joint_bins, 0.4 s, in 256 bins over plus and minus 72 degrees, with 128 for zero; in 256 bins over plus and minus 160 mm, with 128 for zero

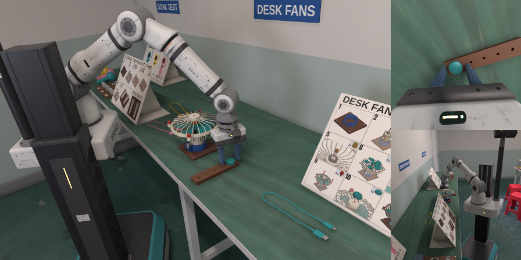R joints 113 54 83 0 43 -128, -185 -574 29, 0 0 -100, -26 97 0, 48. Torso joints 523. Base. Camera -1034 -479 603, 89 2 -46, -4 -99 -11

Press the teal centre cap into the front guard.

128 128 128 128 128 128 48 128 128 128 128
